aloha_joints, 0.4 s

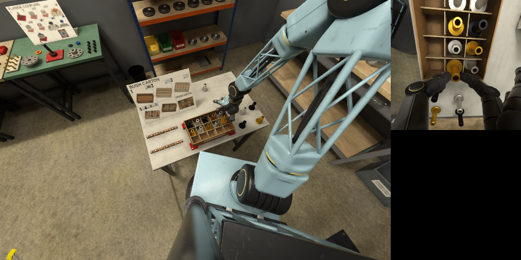R joints 3 28 19 136 -27 16 5, 503 116 125, 5 3 -100, 82 57 6, 18, tips 0 -22 176, 30 126 155, 0 19 178, -30 126 156. Torso joints 558. Base. Head 13 65. Camera 0 217 887, 42 9 -90, 22 -98 0
[0.052, 0.481, 0.331, 2.371, -0.473, 0.286, 0.089, 0.12, 0.000, -0.022, 0.176, 0.030, 0.126, 0.155, 0.000, 0.019, 0.178, -0.030, 0.126, 0.156, 0.558, 0.000, 0.000, 0.000, 0.221, 1.130]

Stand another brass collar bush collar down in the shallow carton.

[0.057, 0.483, 0.330, 2.367, -0.475, 0.287, 0.084, 0.02, 0.000, -0.011, 0.171, 0.030, 0.125, 0.156, 0.000, 0.002, 0.171, -0.030, 0.126, 0.156, 0.558, 0.000, 0.000, 0.000, 0.221, 1.130]
